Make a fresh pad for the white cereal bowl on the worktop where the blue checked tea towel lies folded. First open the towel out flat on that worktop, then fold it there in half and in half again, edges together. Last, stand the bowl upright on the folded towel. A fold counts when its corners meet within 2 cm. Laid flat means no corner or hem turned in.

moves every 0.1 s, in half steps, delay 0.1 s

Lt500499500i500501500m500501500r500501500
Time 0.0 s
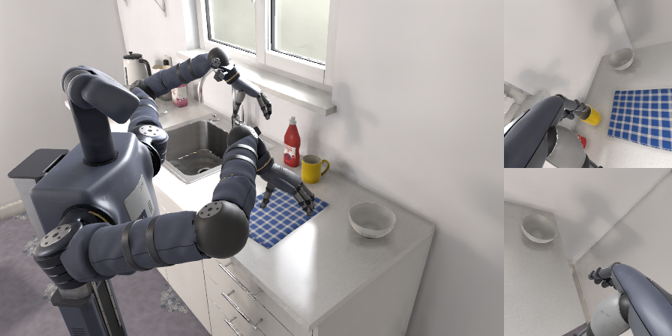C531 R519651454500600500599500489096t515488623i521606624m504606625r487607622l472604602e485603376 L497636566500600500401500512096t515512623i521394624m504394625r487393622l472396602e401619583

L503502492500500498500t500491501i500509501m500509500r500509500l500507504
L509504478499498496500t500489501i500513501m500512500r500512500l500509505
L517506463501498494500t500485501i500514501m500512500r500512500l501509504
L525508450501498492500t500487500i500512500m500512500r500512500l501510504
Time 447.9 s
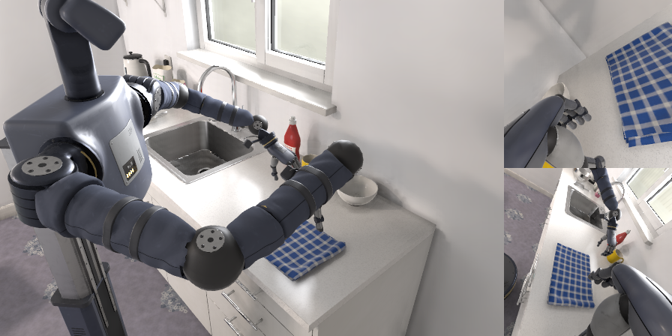C531 R532639433500600500476500597096t515487623i521605625m504606626r487607622l472604602e484601358 L527693551510599495416511554058t515489624i521417625m504415625r487415622l472414609e430621581

L525492494490480475500e488512498
L527490494492480475500e490510497
L525492494493478477500e491518493
L527492490490478475500
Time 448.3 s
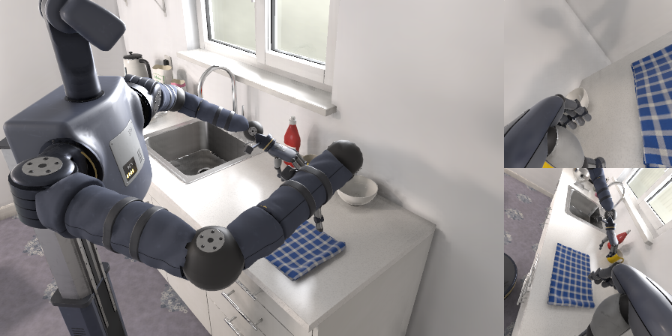C531 R532639433500600500476500597096t515487623i521605625m504606626r487607622l472604602e484601358 L534691550529595490413530539059t515490624i521417625m504416625r487415622l472414609e427624580

L529492488490480473500
L529494490492480475500
L529496494493480477500
L531498493492478475500
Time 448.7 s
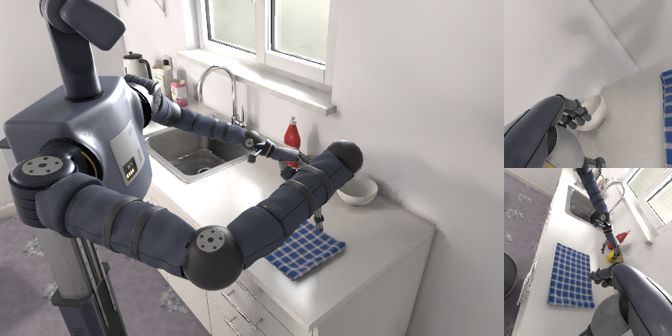C531 R532639433500600500476500597096t515487623i521605625m504606626r487607622l472604602e484601358 L541689548548587490416549522059t515490624i521417625m504416625r487415622l472414609e422639572

L537502491494478475500
L541506488497478476500
L545510487499476476500
L544516483499478478500
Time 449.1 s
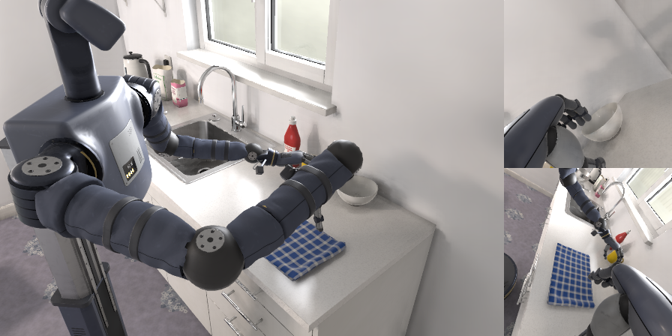C531 R532639433500600500476500597096t515487623i521605625m504606626r487607622l472604602e484601358 L549689546565576496424565506059t515490624i521417625m504416625r487415622l472414609e421659554

L538518484501482482500
L531516487502486486500
L521512491501490490500
L513506494499494494500
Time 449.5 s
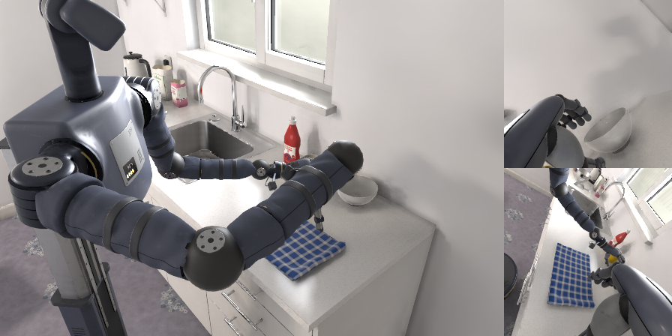C531 R532639433500600500476500597096t515487623i521605625m504606626r487607622l472604602e484601358 L558692543575566505434575496059t515490624i521417625m504416625r487415622l472414609e428668536

hold
hold
hold
hold
L500500500
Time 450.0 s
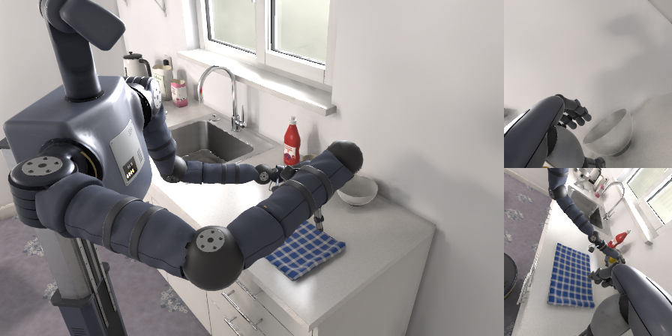C531 R532639433500600500476500597096t515487623i521605625m504606626r487607622l472604602e484601358 L560693543576564507436576494059t515490624i521417625m504416625r487415622l472414609e430669534

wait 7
L504504501
L510510501
L518516501
L524518500
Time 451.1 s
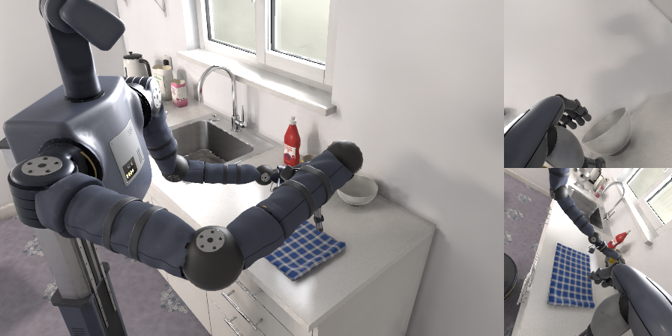C531 R532639433500600500476500597096t515487623i521605625m504606626r487607622l472604602e484601358 L562695543576564507436576494059t515490624i521417625m504416625r487415622l472414609e431669534

L529522502
L530526500
L530528500
L530526500
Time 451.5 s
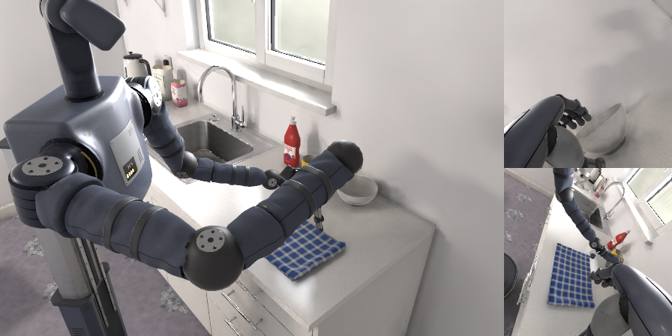C531 R532639433501600500476500597096t515487623i521605625m504606626r487607622l472604602e484601358 L568700543576564507436577494059t515490624i521417625m504416625r487415622l472414609e439667536

L527522502
L523518503
L514512502
L508506501
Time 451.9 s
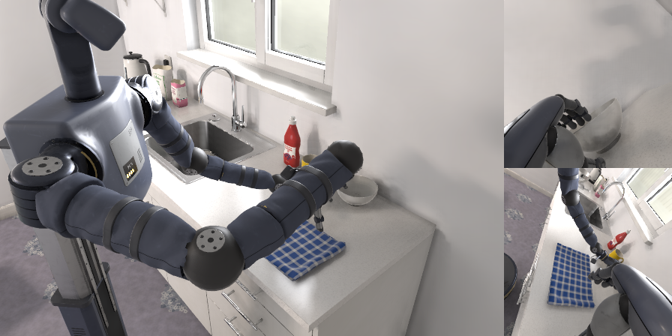C531 R532639433500600500476500597096t515487623i521605625m504606626r487607622l472604602e484601358 L574705544576564507436577494059t515490624i521417625m504416625r487415622l472414609e447664537

hold
hold
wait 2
L500502500
hold
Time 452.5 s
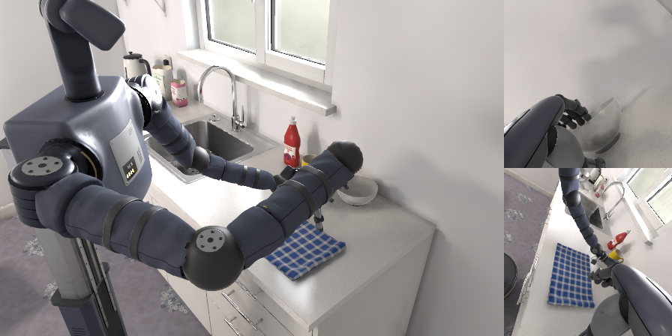C531 R532639433500600500476500597096t515487623i521605625m504606626r487607622l472604602e484601358 L575705544576564507436576494059t515490624i521417625m504416625r487415622l472414609e449663537

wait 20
Lt500498500i500503500m500502500r500502500l500503500
Lt500495500i500505500m500505500r500505500l500505500
Li500505500r500505500l500505500
Lt500495500i500505500m500505500r500505500l500505500
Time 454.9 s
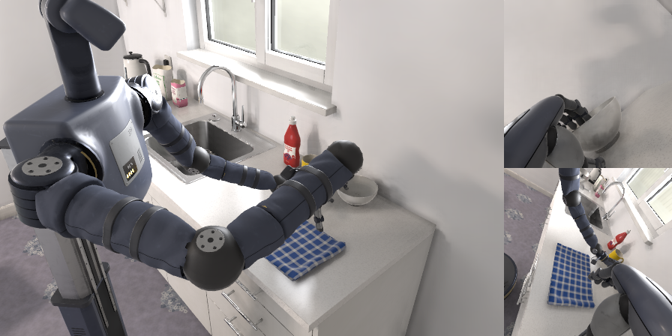C531 R532639433500600500476500597096t515487623i521605625m504606626r487607622l472604602e484601358 L575705544576564507436576494055t515489624i521419625m504418625r487417622l472417609e449663537

Lt500496500i500505500m500505500r500505500l500505500
Lt500496500i500505500m500505500r500505500l500505500
Lt500496500i500505500m500505500r500505500l500505500
Lt500496500i500505500m500505500r500505500l500505500
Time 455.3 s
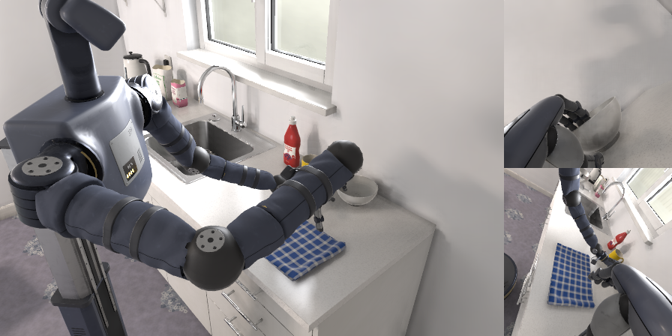C531 R532639433500600500476500597096t515487623i521605625m504606626r487607622l472604602e484601358 L575705544576564507436576494043t515483624i521425625m504425625r487423622l472423609e449663537

Lt500496500i500505500m500505500r500505500l500505500
Lt500496500i500505500m500505500r500505500l501500500
Lt500496500i500505500m500505500r500505500l500499500
Lt500495500i500505500m500505500r500505500
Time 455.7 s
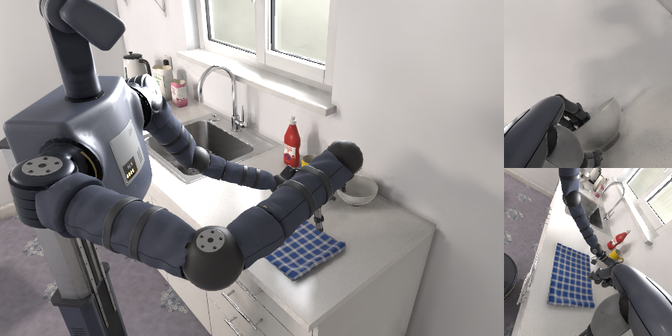C531 R532639433500600500476500597096t515487623i521605625m504606626r487607622l472604602e484601358 L575705544576564507436576494033t515479624i521431625m504431625r487429622l472426609e449663537

Lt500495500i500505500m500505500r500505500
Lt500495500i500505500m500505500r500505500
Lt500495500i500505500m500505500r500505500
Lt500495500i500505500m500505500r500501500
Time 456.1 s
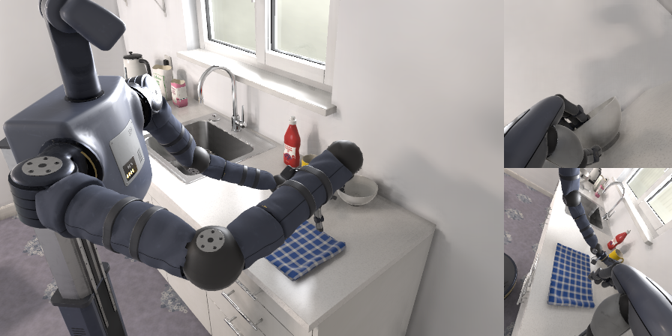C531 R532639433500600500476500597096t515487623i521605625m504606626r487607622l472604602e484601358 L575705544576564507436576494021t515473625i521437625m504437625r487435622l472425609e449663537

Lt500495500i500505500m500505500
Lt500495500i500501500m500505500
Lt499495500m500505500
Lt499495500i500499500m500505500
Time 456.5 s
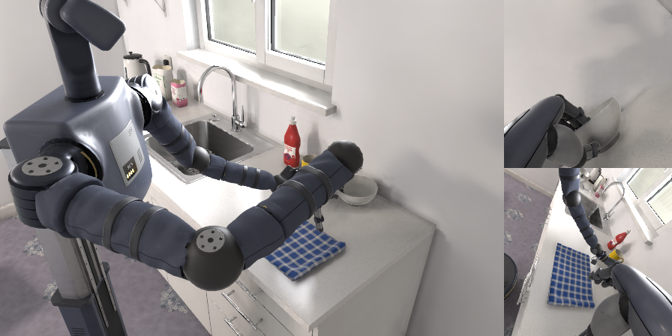C531 R532639433500600500476500597096t515487623i521605625m504606626r487607622l472604602e484601358 L575705544576564507436576494010t516467625i521441626m504443626r487436622l472425609e449663537

Lt500495500m500501500
Lt500495500
Lt500495500
Lt501491497i500508498m500506498r500502499l500501500
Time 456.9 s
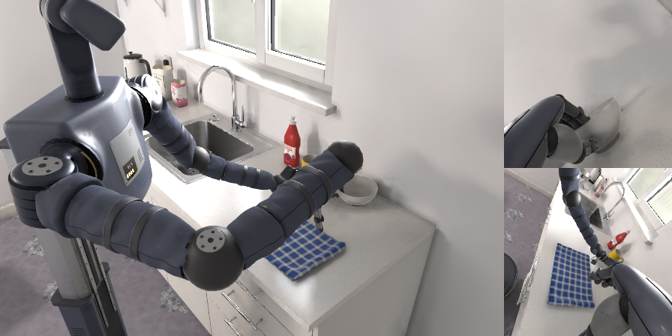C531 R532639433500600500476500597096t515487623i521605625m504606626r487607622l472604602e484601358 L575705544576564507436576494006t515462625i521440626m504444626r487436622l472425609e449663537

Lt502479491i499515495m500510496r500504499
Lt504469483i499520492m500513494r501506498l501503500
Li499516493
Lt504468483l500503500
